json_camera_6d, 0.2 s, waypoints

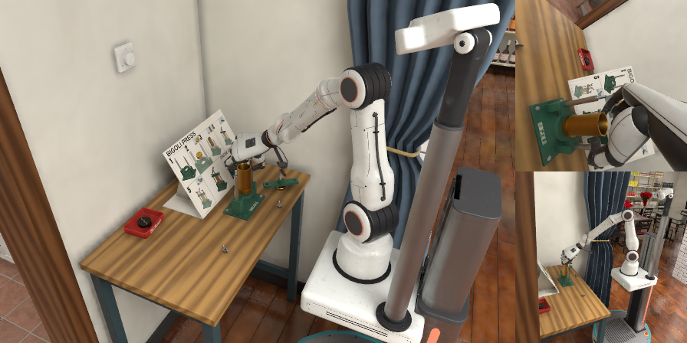R -51 -12 1579, -8 44 89, -100 0 -9, 37, tips 23 28 164, 22 108 173, 9 63 92, -14 59 82, -31 58 74. Base. Camera 1889, 0 -83 -55
{"arm": {"position": [-0.051, -0.012, 1.579], "rotation": [0.040, 0.896, -0.443, -0.996, 0.001, -0.089], "gripper": 0.037, "thumb": [0.023, 0.028, 0.164], "index": [0.022, 0.108, 0.173], "middle": [0.009, 0.063, 0.092], "ring": [-0.014, 0.059, 0.082], "little": [-0.031, 0.058, 0.074]}, "base": [0.000, 0.000, 0.000]}

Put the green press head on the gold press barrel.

{"arm": {"position": [-0.051, -0.033, 1.565], "rotation": [0.041, 0.895, -0.444, -0.996, 0.001, -0.089], "gripper": 0.039, "thumb": [0.020, 0.025, 0.170], "index": [0.022, 0.109, 0.171], "middle": [0.009, 0.062, 0.104], "ring": [-0.015, 0.058, 0.092], "little": [-0.030, 0.056, 0.083]}, "base": [0.000, 0.000, 0.000]}
